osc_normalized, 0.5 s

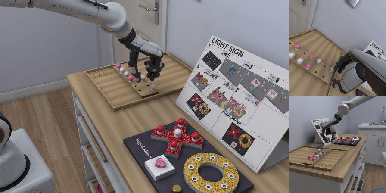R 643 29 103, -1 -1 -100, 99 -17 -1, 31, tips 22 40 176, 34 92 178, 9 93 178, -14 57 93, -31 55 85. Base. Camera 51 -742 639, 51 67 -54, 79 -61 0

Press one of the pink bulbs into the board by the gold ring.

[0.278, 0.579, -0.065, 0.000, 0.000, 0.000, 0.55, 0.000, 0.000, 0.000, 0.000, 0.000, 0.000, 0.000, 0.000, 0.000, 0.000, 0.000, 0.000, 0.000, 0.000, 0.000, 0.000, 0.000, 0.000]
